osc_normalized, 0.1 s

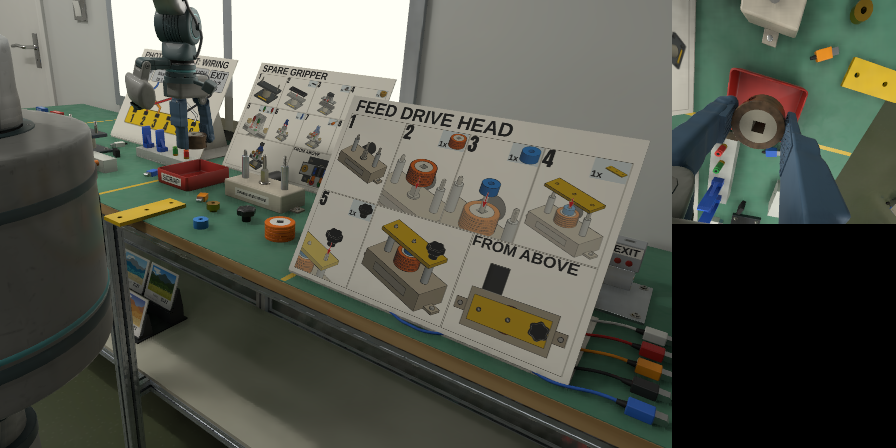R 553 270 101, 0 -1 -100, -100 0 0, 56. Base. Camera -149 -643 364, 77 53 -37, 59 -81 6

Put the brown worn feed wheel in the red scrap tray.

[-0.002, 0.026, -0.072, 0.000, 0.000, 0.000, -0.04, 0.000, 0.000, 0.000]
